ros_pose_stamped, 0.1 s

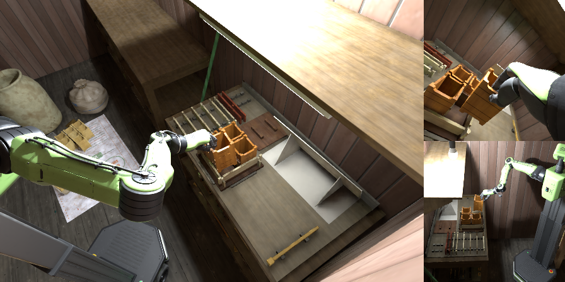R 430 -497 282, 24 -32 -92, 75 -55 38, 2, tips 15 39 124, 20 56 126, 5 55 126, -10 38 58. Base. Camera -54 -770 1054, 53 29 -80, 38 -92 -8
pose: {position: {x: 0.4298, y: -0.4966, z: 0.2820}, orientation: {x: 0.878, y: 0.433, z: 0.038, w: 0.199}}
gripper: {position: 0.0020}
thumb: {thumb_x: 0.0148, thumb_y: 0.0385, thumb_z: 0.1237}
index: {index_x: 0.0203, index_y: 0.0559, index_z: 0.1261}
middle: {middle_x: 0.0051, middle_y: 0.0551, middle_z: 0.1259}
ring: {ring_x: -0.0102, ring_y: 0.0378, ring_z: 0.0584}
base: {forward: 0.0000, left: 0.0000, turn_left: 0.000}

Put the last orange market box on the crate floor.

pose: {position: {x: 0.4287, y: -0.4999, z: 0.2615}, orientation: {x: 0.876, y: 0.450, z: 0.042, w: 0.171}}
gripper: {position: 0.0000}
thumb: {thumb_x: 0.0189, thumb_y: 0.0667, thumb_z: 0.1101}
index: {index_x: 0.0196, index_y: 0.0380, index_z: 0.1184}
middle: {middle_x: 0.0052, middle_y: 0.0403, middle_z: 0.1172}
ring: {ring_x: -0.0102, ring_y: 0.0377, ring_z: 0.0584}
